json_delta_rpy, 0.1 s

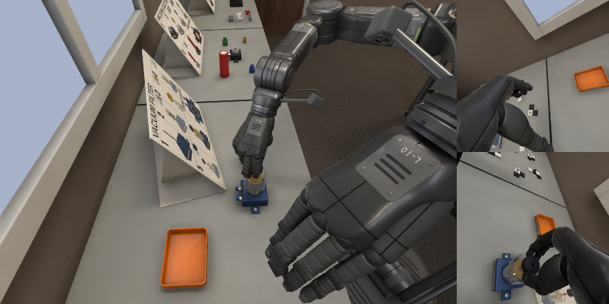R 508 -271 982, 0 0 -100, 79 61 0, 25, tips 14 27 124, 24 66 125, 6 68 125, -10 42 56, -22 42 51. L 583 -15 1200, 0 0 -100, -100 0 0, 96, tips 15 12 123, 21 -106 124, 4 -106 125, -13 -107 122, -28 -104 102. Camera 716 47 1457, -26 -62 -74, -91 42 -3

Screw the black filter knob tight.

{"right": {"position": {"x": 0.1, "y": 0.4, "z": -0.7}, "rotation": {"roll": 0.1, "pitch": -0.2, "yaw": -8.2}, "grip": 0.10}, "left": {"position": {"x": 0.3, "y": 0.3, "z": -0.2}}}
